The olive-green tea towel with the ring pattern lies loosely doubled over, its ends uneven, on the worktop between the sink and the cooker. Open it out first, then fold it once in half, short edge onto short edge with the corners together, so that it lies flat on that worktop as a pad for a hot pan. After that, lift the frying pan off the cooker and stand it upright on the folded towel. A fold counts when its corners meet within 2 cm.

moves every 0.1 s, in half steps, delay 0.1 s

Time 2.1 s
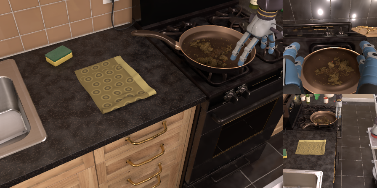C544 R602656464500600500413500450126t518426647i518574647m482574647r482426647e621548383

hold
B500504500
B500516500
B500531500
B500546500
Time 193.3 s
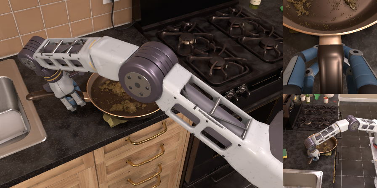C544 R447687430534593511532500405000t518491644i518504644m482504645r482494645e505606377

Rt500500499
Rt500500499m500501499r500500499
Rt500497500i500501499m500504500r500497500
Rt500491501i500511500m500512501r500488501
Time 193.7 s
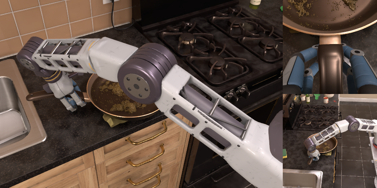C544 R447687430535593512532500405001t518489644i518506645m482506645r482493645e505607376

Rt500484502i500519501m500521501r500481501
Rt500480502i500524501m500527501r500475501
Ri500523501m500529500r500473500
Rt500489501i500514501m500527499r500474499
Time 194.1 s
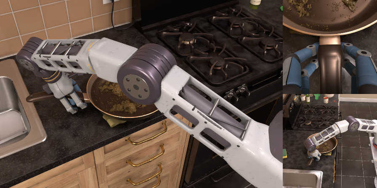C544 R448687430536592512532500405032t518473646i518522646m482521645r482479645e505607376

Rt500491500i500509501m500525498r500476498
Rt500491500i500506501m500521498r500480498
Rt500494500i500504500
Rt500498500m500501501r500505502
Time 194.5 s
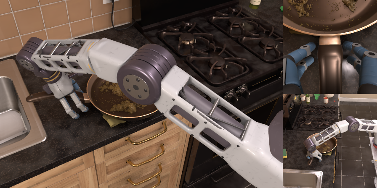C544 R448687430536592512532500405061t518460646i518537647m482551644r482450644e505607376

Rt500501500m500488503r500513503
Rt500502500m500485503r500514503
Rt500502500m500488502r500513502
Rm500493501r500511501
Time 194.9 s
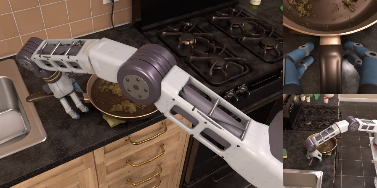C544 R448686430536592512532500405065t518458646i518540646m482547646r482453646e505607376

Rr500510500
Rr500509500
Rm500497500
hold
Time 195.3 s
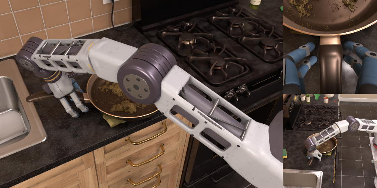C544 R447686430536592512532500405064t518459646i518540646m482541647r482463647e505607376

R500500500r500503500
R502482501499500504500m500497500r500502500
R502464501498500506500
R502446501498500508500m500499500r500497500
R502444501496500509500m500501500r500496500
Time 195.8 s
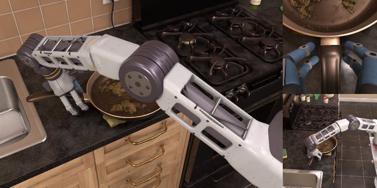C544 R448683430534593512532500405064t518459646i518540646m482539647r482465647e506604376

R506426502494500513500r500496500
R508418502493500517500r500497500
R514410504493500519500
R524414502493504519500
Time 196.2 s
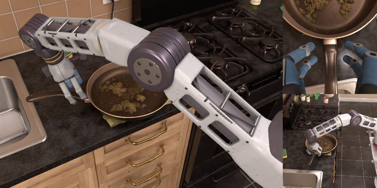C544 R449667430524597508532500405064t518460646i518540646m482539647r482461647e514591375

R545430504495514517500
R565448503498526516500
R584462504498534514500
R593468502499536512500
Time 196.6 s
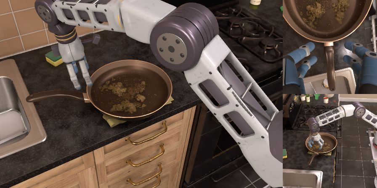C544 R456654430514599504523501403064t518460646i518540646m482540647r482460647e524579374

R596474503499536512500
R596476505499536512500
R597478509499536512500
R598480514499536510500
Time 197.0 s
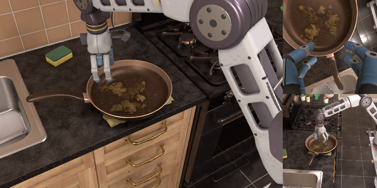C544 R478648431504600501494501400064t518460646i518540646m482540647r482460647e545561369

R602484521500536506500
R606490530499536502500
R607496535500536500500
R606498538500534500500
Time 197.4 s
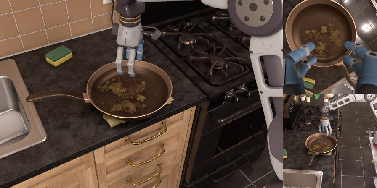C544 R499645436500600500469500405064t518460646i518540646m482540647r482460647e558555367

R605498540501534498500
R605500542499534498500
R605500542501534498500
R605500540500534500500
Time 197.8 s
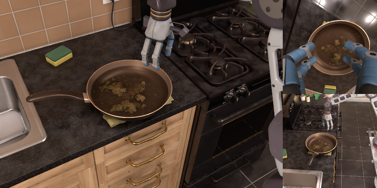C544 R520645444500600500447500415064t518460646i518540646m482540647r482460647e567553368

R601500539500534500500
R592500537501530498500
R569500527501524498500
R547500519501516498500
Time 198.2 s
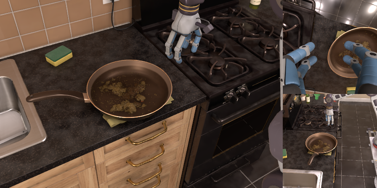C544 R538645452500600500431500428064t518460646i518540646m482540647r482460647e573552369

R522500510
hold
R500500500500500500500
R500500500
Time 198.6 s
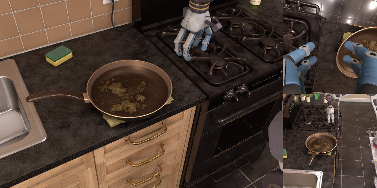C544 R544645454500600500426500433064t518460646i518540646m482540647r482460647e574552370

hold
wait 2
R498500501
hold
hold
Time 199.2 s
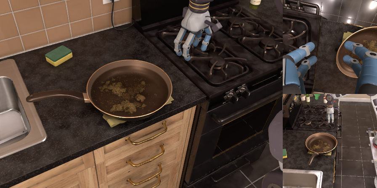C544 R544645454500600500426500433064t518460646i518540646m482540647r482460647e574552370

hold
R499498502t500498500i500503500m500503500r500497500
Rt500495500i500506500m500506500r500494500
R500500500t500491500i500509500m500510500r500491500
Rt500489500i500511500m500511500r500489500
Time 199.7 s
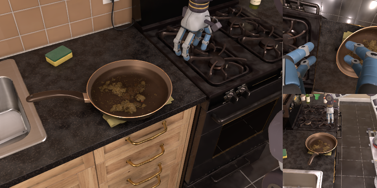C544 R544645454500600500426500433074t518455646i518545647m482545647r482455647e574553370

Rt500489500i500512500m500512500r500488500
Rt500489500i500512500m500512500r500488500
Rt500489500i500512500m500512500r500488500
Rt500489500i500512500m500512500r500488500
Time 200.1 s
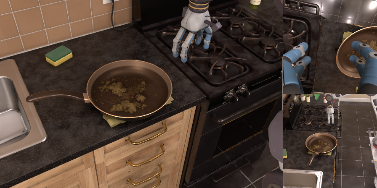C544 R544645454500600500426500433102t518441647i518559647m482559647r482441647e574553370

Rt500490501i500512500m500511500r500489500
Rt500489500i500511500m500511500r500489500
R502502499500502500500t500493499i500511498m500511498r500489498
R510512492502512499500t500489496i500510496m500511496r500489496
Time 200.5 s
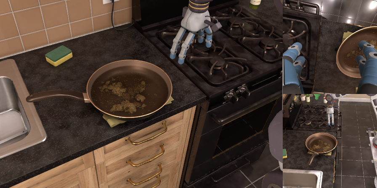C544 R544645454500600500426500433126t518428647i518572647m482572647r482428647e574553370

R522526487505524497500t500487494i500511494m500511494r500489494
R533542478507538498500t500486492i500511492m500511492r500489492
R540552473507548496500t500487491i500512491m500511491r500488491
R546556469507552496500t500489491i500512492m500512492r500488492
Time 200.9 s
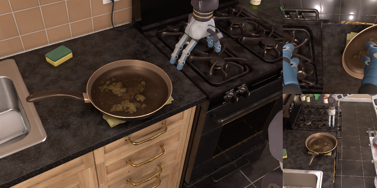C544 R549652451502600503414503450126t518414640i518584640m482584640r482416640e576551368

R545556471507552496500t500489491i500513492m500514492r500487492
R545556471509552496500t500491491i500513492m500513492r500488492
R545556471510552494500
R541556471507550496500
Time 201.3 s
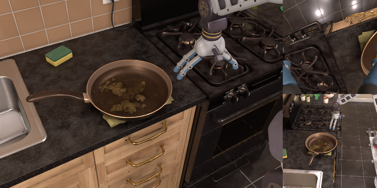C544 R559663445507600507401508485126t518401629i518600630m482600630r482401631e578550365

R531554475507546496500i500501499
R516552486505532497500
R500548492502514499500
R488546499
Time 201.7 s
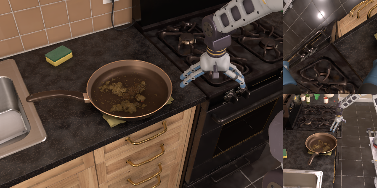C544 R564674441511599509401510513126t518401628i518601629m482602629r482400630e578550366

R481542501
R481540503
R483534502
R490520499
